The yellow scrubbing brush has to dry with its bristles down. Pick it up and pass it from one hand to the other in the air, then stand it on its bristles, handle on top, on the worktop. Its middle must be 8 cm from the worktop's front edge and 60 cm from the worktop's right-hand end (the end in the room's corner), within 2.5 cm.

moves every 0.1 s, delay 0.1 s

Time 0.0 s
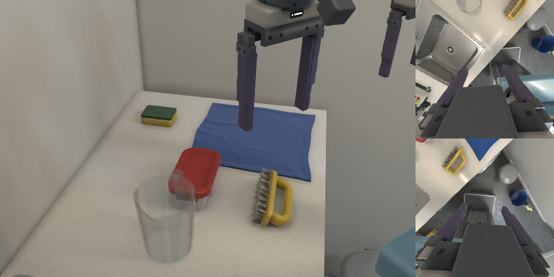C534 R590596444500600500585500553080e645507403 L520578372501600499585500553080e586505341

hold
R501500501499500501500 L501503504500501500500
R501500503499501503500 L502507509500502501500
R502501505497501505500 L504513516500504502500
R503501507497502507500 L505518521500505502500
R503502509496502508500 L506522526499507503500
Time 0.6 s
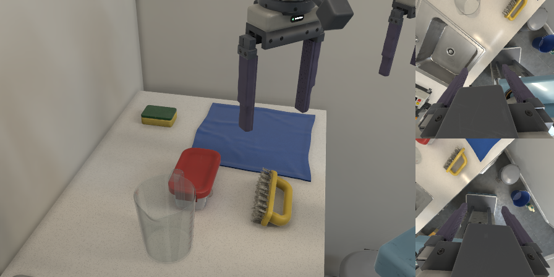C534 R591596445497600498585504552080e646507404 L521581376499600499586501551080e585505342

R504502510495502510474 L507525530499508503500
R504502511494502511500 L508528534500509503500
R505502512494503512500 L509531537500509503476
R505502513494503513500 L509533539500509504500
R505502514494503513500 L509535541500510504500
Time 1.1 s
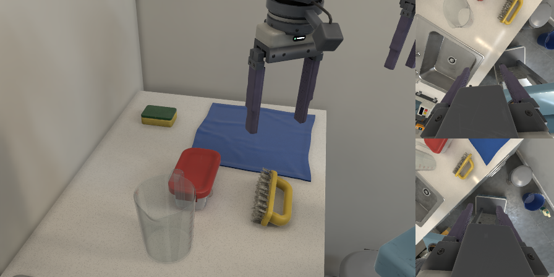C534 R592597449482598490585521549054e649507405 L524592389495600498591505540057e581505344

R505502514493503514500 L510536543500511504500
R505502515493504514500 L511538545500512505500
R506502515492504514500 L512540546500512505500
R506502515493503514500 L512541546500512505500
R506501514493503514500 L512542546500512505500
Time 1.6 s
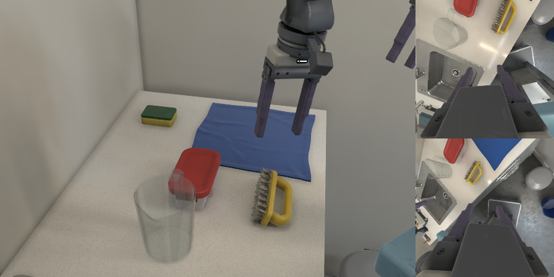C534 R595598455462591482581542541054e651507409 L528608407488599499596512525056e573506355

R506501514493503513500 L511543546500512505500
R506501514493503513500 L511544545500512505500
R505501514494503512500 L510544544500512504500
R505501512494503511500 L510543543500512504500
R504501511495503510500 L509543541499511504500
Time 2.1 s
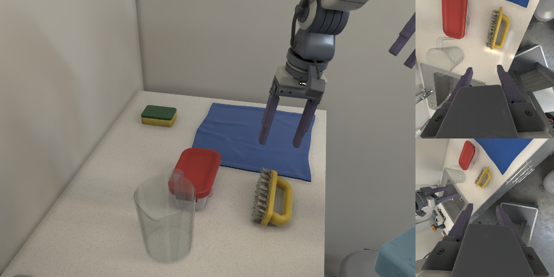C534 R597599461445580476573560533054e652509417 L533626426481598500598519508056e567512374

R504501509495502509500 L509542539500511504500
R503500509496502508500 L508541536500510504500
R502500506497501506500 L507539532500510504500
R502500504 L507538530500510504500
L506535527500509504500
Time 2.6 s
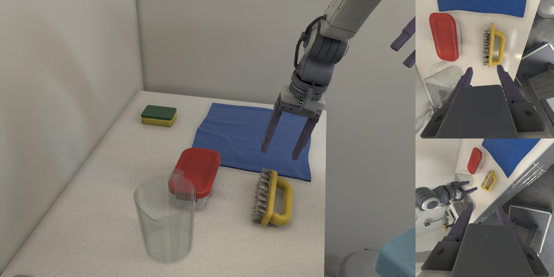C534 R599599465435571473566570527054e653511423 L536643441476597502597524493056e566524393

L505533523500508503500
L505529519500506503500
L503525515500505502500
L503517511500504502500
hold
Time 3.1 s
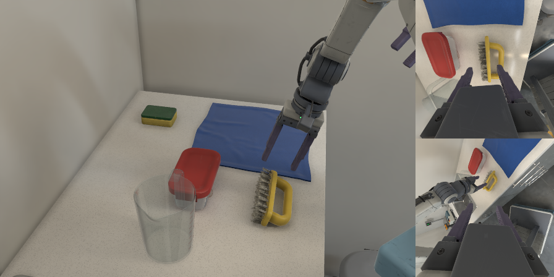C534 R599599465435571473565571527054e653512424 L538656450472596504594528483056e566534405

hold
L500501501
hold
hold
L498505500
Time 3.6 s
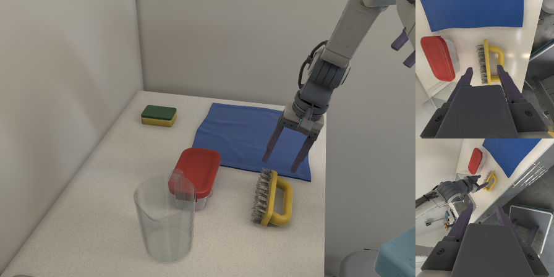C534 R599599465435571473565571527054e653512424 L539658451471596505594529482056e567536406

L496511500
L494518500
L492523501
L491527502
L491530502
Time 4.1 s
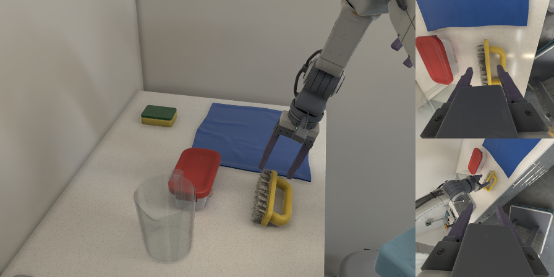C534 R599599465435571473565571527054e653512424 L537664451471596505594529482056e565540409

L491530501
L491528502
L492524501
L493520501
L496513501
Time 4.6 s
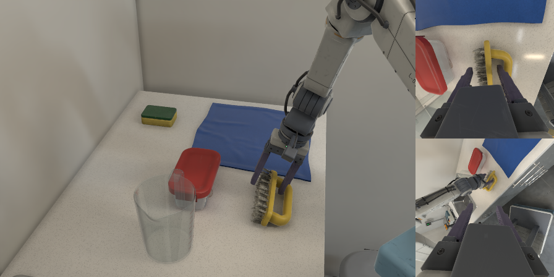C534 R599599465435571473566571527054e653512424 L533675452471596504594529482056e562549414

hold
hold
hold
L500500500500500500496
hold
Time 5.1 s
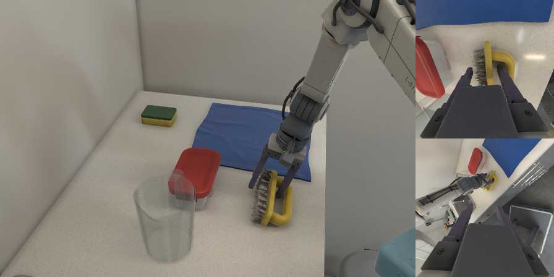C534 R599599465435571473565571527054e653512424 L532678452471596505594529482056e561552415

L500500499500500500496
hold
L500499500500500500496
L500499500
L500499500500500500496
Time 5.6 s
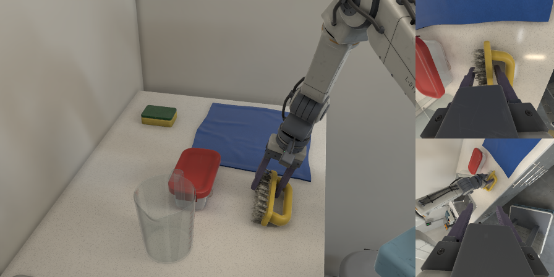C534 R599599465435571473565571527054e653512424 L532678452471596505594529482044e560552415

L500500500
L500500500500500500496
hold
L500500500500500500496
hold
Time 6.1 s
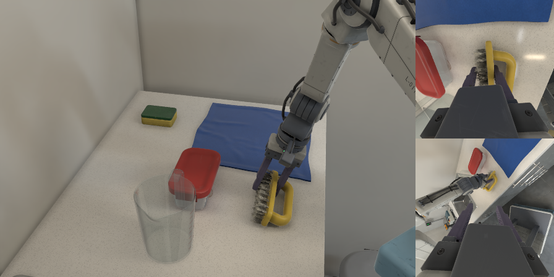C534 R599599465435571473565571527054e653512424 L532678452471596505594529482036e560552415

L500500500500500500496
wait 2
L500497500
L501493500
L502489500
L503486500500500499500
L504484500500499497500
L505481499500498495500
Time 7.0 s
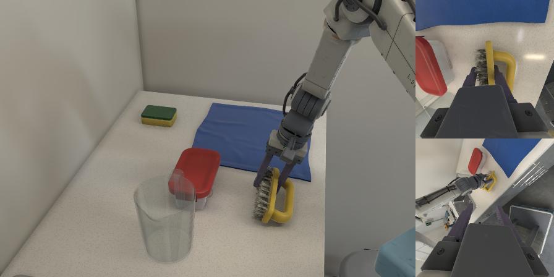C534 R599599465435571473565571527054e653512424 L533675452471596505594529482036e561550414

L506479499501496492500
L508478499501495490500
L510478500501494488500
L512477501501493486500
L513476502502493484500
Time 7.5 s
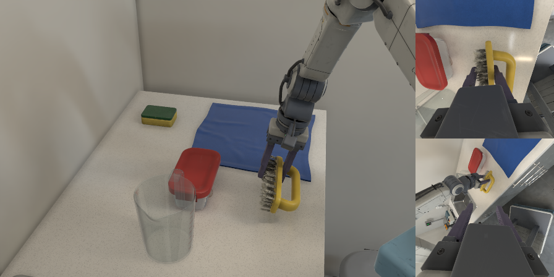C534 R599599465435571473565571527054e653512424 L535667452482598504597519487036e560543409

L515475503502492482500
L517475503502492481500
L519474504502491480500
R497502499 L521475505502491480500
R495505497 L522475505503490479500
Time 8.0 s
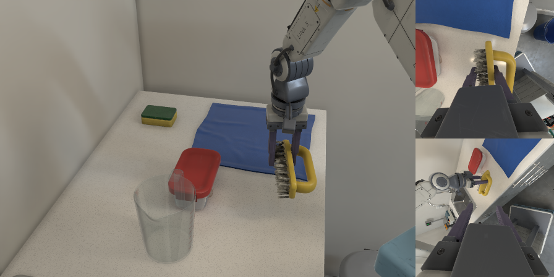C534 R599599465435571473565571527054e653512424 L542657453505600506600495499036e557537404

R492509496 L523476505503490479500
R490511495 L523476506503490478500
R488513495 L523477506502490479500
R487514494 L523479506502490479500
R486515494 L522481506502491480500
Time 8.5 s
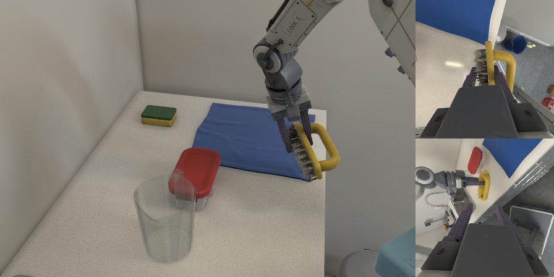C534 R596602464435571473565571527054e652512425 L551647455533594512593465512036e553535400

R485516493 L522483506502491481500
R484517494 L521485506502492482500
R485516494 L520486506502492483500
R486515495 L518487506502493484500
R488513494 L516488505501494486500
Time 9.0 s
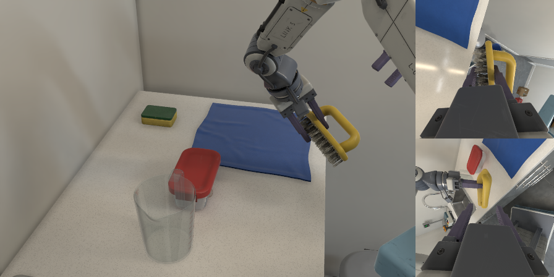C534 R589609461435571473566571527054e648514428 L560640457555581520578442522036e550535399

R489511496 L514490505501495488500
R492509496 L511492504501496491500
R495506498 L507495502501497494500
hold
hold
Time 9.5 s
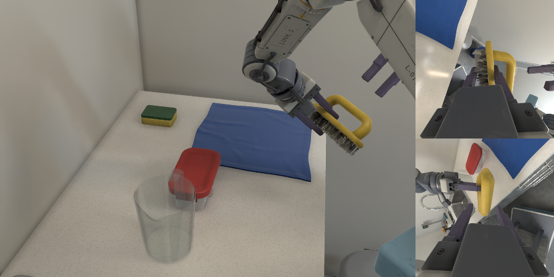C534 R585614460435571473566571527054e645516430 L565636459565571525566430526036e549536399

hold
R497503499
R493507497501499500500
R489512495502499500500
R486516494503498500500
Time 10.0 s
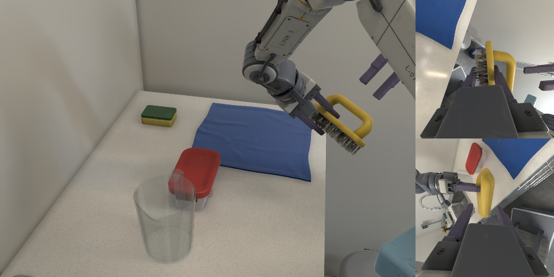C534 R584615459435571473565570528054e644516430 L566636459566571526565429526036e549536399

R485518493503498500500
R484519492503498500500
R483519492
R484518492
R486516494
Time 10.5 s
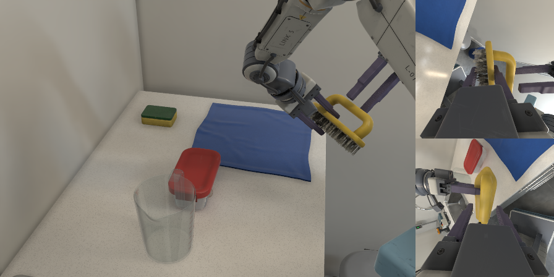C534 R577623456436572474565569532054e639519433 L566636459566571526565429526036e549536399

R489513494
R493508497
R496504498
hold
hold
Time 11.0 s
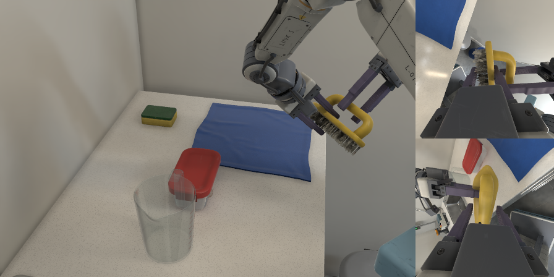C534 R573627454436572474565569532054e635521435 L566636459566571526565429526036e549536399

hold
R500500500500500500492
hold
R500500500500500500492
hold
R500499500500500500492
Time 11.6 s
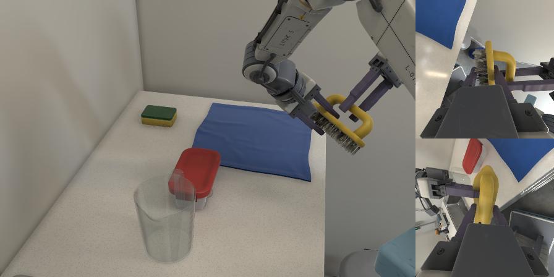C534 R573627454436572474565569532038e635521435 L566636459566571526565429526036e549536399

hold
R500500500500500500492
hold
R500500500500500500492
hold
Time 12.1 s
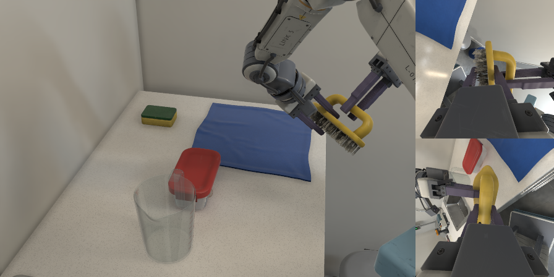C534 R573627454436572474565569532025e635521435 L566636459566571526565429526036e549536399

hold
hold
L501500500500500500514
hold
hold
L500500500
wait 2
L495495498
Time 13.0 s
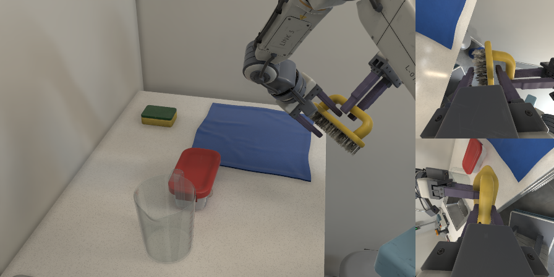C534 R573627454436572474565569532025e635521435 L566636459566571526565429526050e549536399

L490490496
L485483494
L482479492
L478476490
L475473489
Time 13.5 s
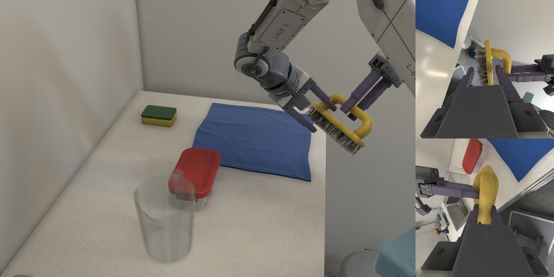C534 R573627455436572474565569532025e635521435 L561631457566571526565429526050e548534397

L471471487
L469469485
R498500497500502499500 L467467482
R495500494500503497500 L465466480500500500530
R492501490501505494500 L463466479
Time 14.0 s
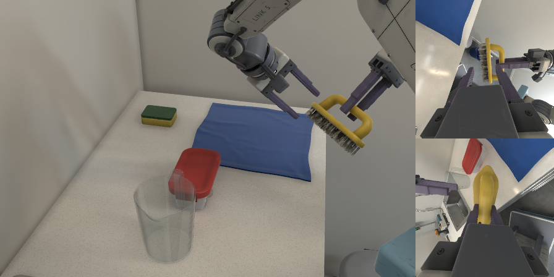C534 R573627454436573475565569531025e635521434 L549618451566571526565429526050e545530389

R490502488501507492500 L462467477
R489504486501508490500 L461469475
R488504485500509489500 L461470472
R486505483500510487500 L461473469
R485505481500511486500 L461476467
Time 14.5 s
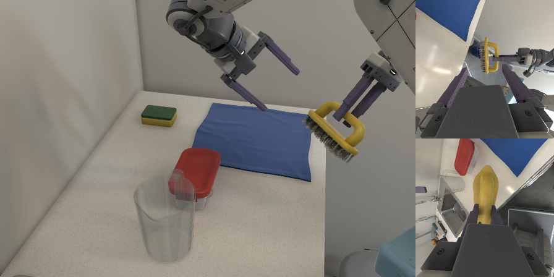C534 R568629449444581482577559524025e632519428 L532605442566571526565429526080e540527381

R484505479501512485500 L462479466
R483505478501512485500 L463482465
R482506478501512485500 L465486465
R481507477501513485500 L467488464
R481508476501513485500 L470491466
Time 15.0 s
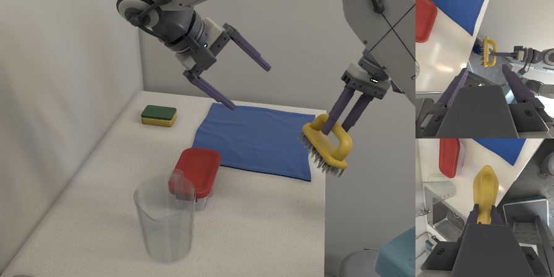C534 R561631440461591490591540511025e626517419 L517597427566571526565429526080e534527374

R481509475501513485500 L472493468
R481510475501513485500 L476495470
R481511475501513486500 L478496473
R481513476501512486500 L482497477
R482514476501512487500 L485498481
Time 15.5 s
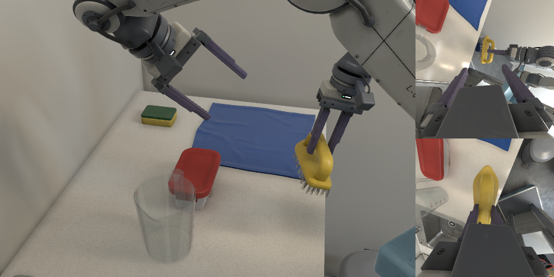C534 R553635430480598497598520495025e615521412 L506594415566570526565429526080e529529368

R483516476501511488500 L491499487
R483517476501510489500
R484519478501508491500
R484521480500506493500
R486523481500504495500 L500500500
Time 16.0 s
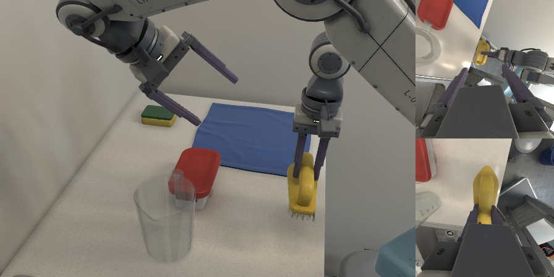C534 R545643420496600500598503481025e603530407 L502594411566571526565429526080e527531366

R487524483
R489525486
R490525488
R493525491
R494523493
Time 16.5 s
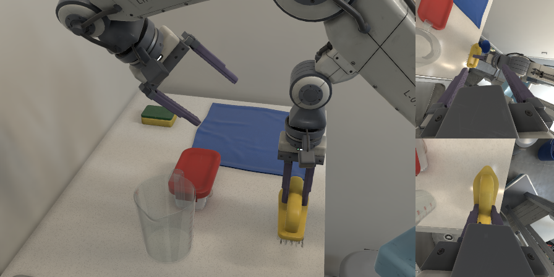C534 R540653414500600500598500478025e594539405 L502594411566571526566429526080e526531366

R496521496
R497519497
R498517498
R499514499
R500510499
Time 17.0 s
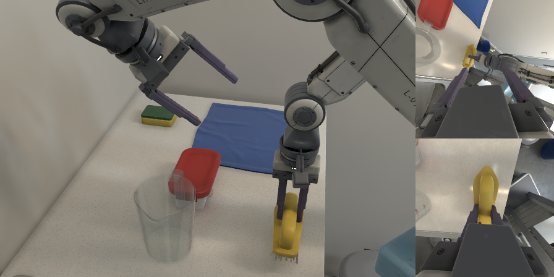C534 R539662412500600499598500478025e590546404 L502594411566571526565429526080e526531366

hold
R500501500
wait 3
R500500500
R500502500
R500504500
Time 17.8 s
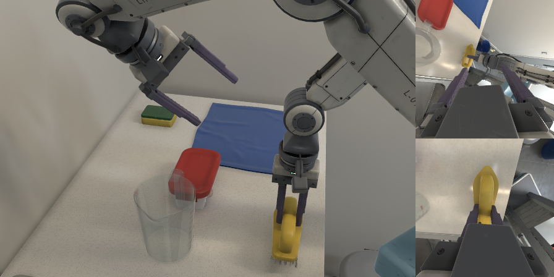C534 R539664412500600499598500478025e589547404 L502594411566571526565429526080e526531366

R500505500
R500506500
R500505500
R500504500
R500503500
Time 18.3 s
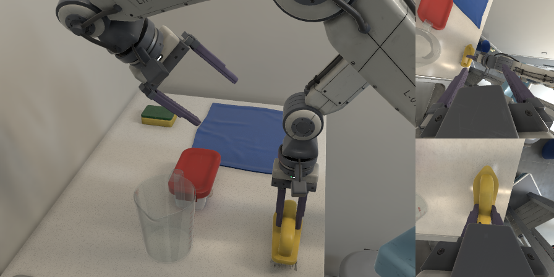C534 R539666412500600499598500478025e588549404 L502594411566571526565429526080e526531366

R500503500
R500504500
R500504500
R500504500
R500503500
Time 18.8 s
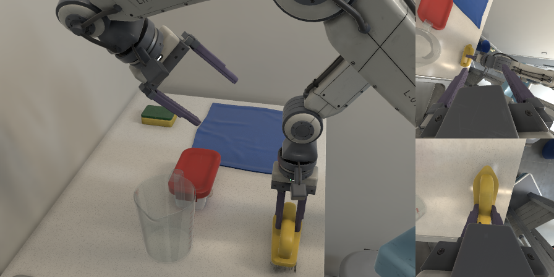C534 R539668412500600499598500478025e588550405 L502594411566571526565429526080e526531366

R500503500
R500503500
R500503500
R500504500
R500500500
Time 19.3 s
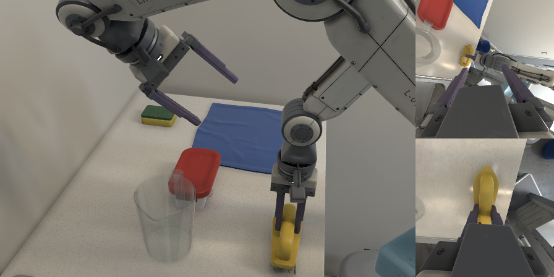C534 R538668412500600500598500478025e587551404 L502594411566571526565429526080e526531366

hold
hold
hold
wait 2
R500500500500500500525
hold
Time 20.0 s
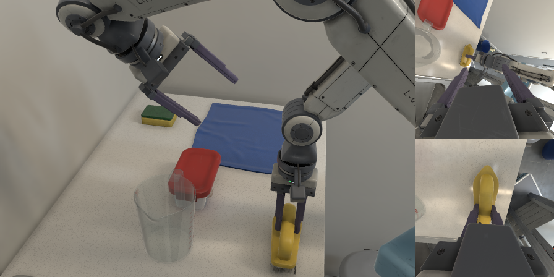C534 R539668412500600500598500478025e587551405 L502594411566571526565429526080e526531366

hold
hold
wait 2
R501493500500500500530
R501485501
R502476501
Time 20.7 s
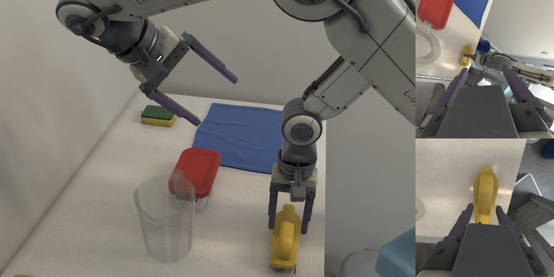C534 R539668412500600500598500478068e587551404 L502594411566571526565429526080e526531366

R504470502
R506465503
R509461505
R512459507
R515459509
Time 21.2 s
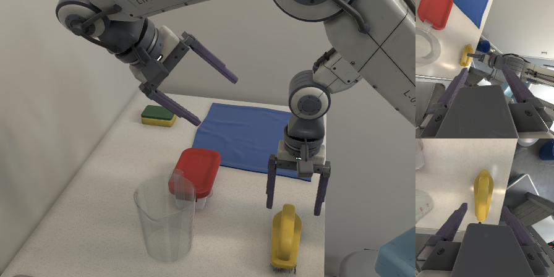C534 R541654414500600500598500478080e593542404 L502594411566571526565429526080e526531366

R518461511
R519464513
R521469514
R521473513
R520478512
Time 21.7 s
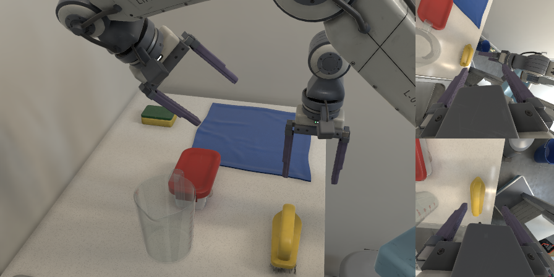C534 R548639419499600500598500478080e603530405 L502594411566571526565429526080e526531366

R517483510
R511490507
hold
hold
hold
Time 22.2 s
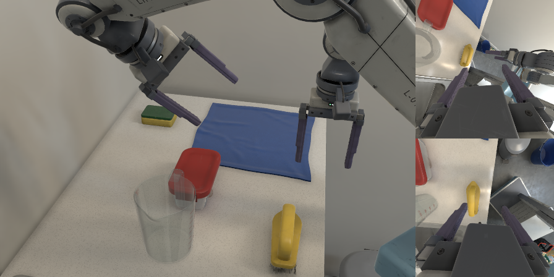C534 R554634422500600500598500478080e609524406 L502594411566571526565429526080e526531366

hold
hold
hold
hold
hold
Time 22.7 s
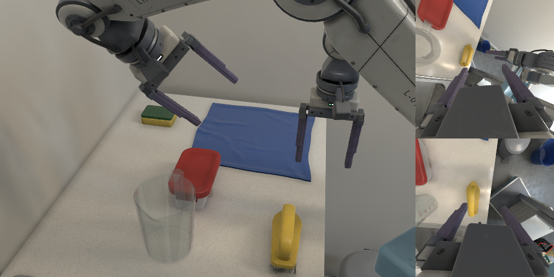C534 R554634422500600500598500478080e609524407 L502594411566571526565429526080e526531366

hold
hold
hold
hold
hold
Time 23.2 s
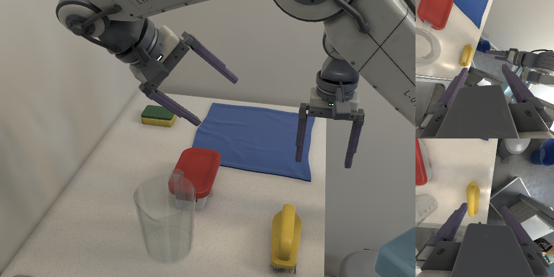C534 R554634422500600500598500478080e609524406 L502594411566571526565429526080e526531366

done
